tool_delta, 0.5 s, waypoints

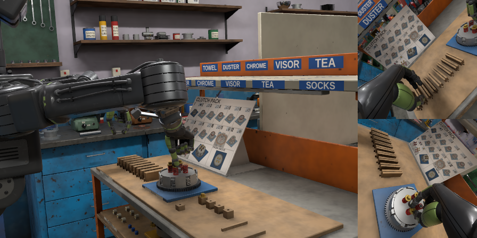R -21 291 1119, 0 100 0, 33 0 94, 0, tips 10 40 122, 26 53 125, 7 44 70, -10 40 62, -21 39 56. L -241 227 1397, -1 100 -2, -97 -2 -26, 21, tips 15 -29 125, 24 -65 126, 6 -64 125, -10 -41 66, -21 -39 59. Base. Camera 398, -1 14 99, 100 5 0

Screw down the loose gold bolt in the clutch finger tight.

R502500500500500529501t506513495i493487494m500500495r500501496l500501496 L500501500t500500500i500501500m500500500r500500500l500500500 B500500500
